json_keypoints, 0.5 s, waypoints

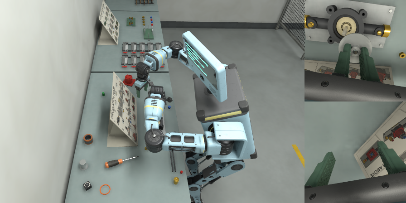R 497 -267 122, 0 0 -100, 51 86 0, 76. L 395 -53 126, -1 0 -100, -1 100 0, 17. Base. Camera 402 962 1260, 1 -71 -70, -100 -6 4
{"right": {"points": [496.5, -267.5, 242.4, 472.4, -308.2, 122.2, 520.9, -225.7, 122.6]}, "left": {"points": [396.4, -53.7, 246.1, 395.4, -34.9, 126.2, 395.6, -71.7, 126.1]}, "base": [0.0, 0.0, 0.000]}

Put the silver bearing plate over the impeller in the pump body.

{"right": {"points": [496.6, -267.2, 242.4, 472.4, -308.0, 122.2, 520.9, -225.4, 122.6]}, "left": {"points": [386.4, -78.1, 234.1, 385.6, -64.0, 114.1, 385.8, -92.5, 114.2]}, "base": [0.0, 0.1, 0.000]}
